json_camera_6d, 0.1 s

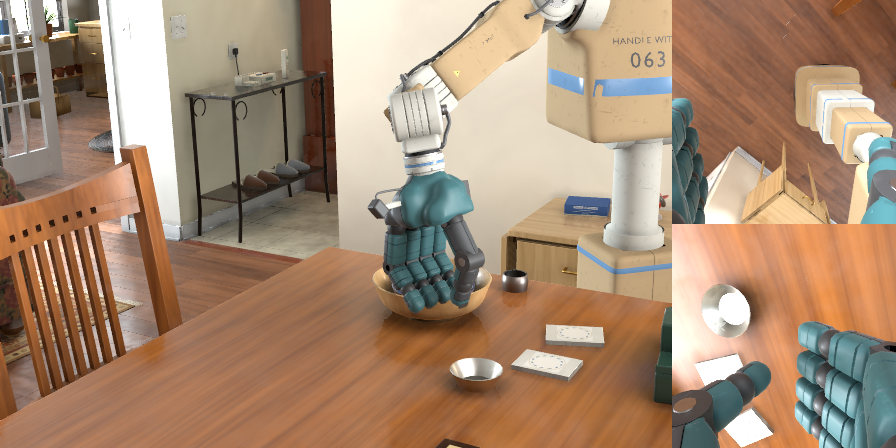R 165 98 1490, 18 98 11, -60 2 80, 24, tips 0 -26 180, 43 23 184, 14 23 184, -14 23 184, -43 23 184. L 1022 -380 1826, 4 96 29, -97 10 -20, 156, tips 0 97 180, 43 -93 183, 14 -93 183, -14 -93 183, -43 -93 183. Camera 641, -4 -96 -29
{"right": {"position": [0.165, 0.098, 1.490], "rotation": [-0.782, 0.210, -0.587, -0.597, 0.021, 0.802], "gripper": 0.024, "thumb": [0.000, -0.026, 0.180], "index": [0.043, 0.023, 0.184], "middle": [0.014, 0.023, 0.184], "ring": [-0.014, 0.023, 0.184], "little": [-0.043, 0.023, 0.184]}, "left": {"position": [1.022, -0.380, 1.826], "rotation": [0.221, 0.277, -0.935, -0.974, 0.104, -0.199], "gripper": 0.156, "thumb": [0.000, 0.097, 0.180], "index": [0.043, -0.093, 0.183], "middle": [0.014, -0.093, 0.183], "ring": [-0.014, -0.093, 0.183], "little": [-0.043, -0.093, 0.183]}}

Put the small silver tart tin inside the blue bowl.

{"right": {"position": [0.182, 0.119, 1.449], "rotation": [-0.878, 0.167, -0.449, -0.454, 0.006, 0.891], "gripper": 0.024, "thumb": [0.000, -0.027, 0.180], "index": [0.043, 0.023, 0.184], "middle": [0.014, 0.023, 0.184], "ring": [-0.014, 0.023, 0.184], "little": [-0.043, 0.023, 0.184]}, "left": {"position": [1.022, -0.380, 1.825], "rotation": [0.221, 0.279, -0.935, -0.974, 0.104, -0.199], "gripper": 0.156, "thumb": [0.000, 0.097, 0.180], "index": [0.043, -0.093, 0.183], "middle": [0.014, -0.093, 0.183], "ring": [-0.014, -0.093, 0.183], "little": [-0.043, -0.093, 0.183]}}
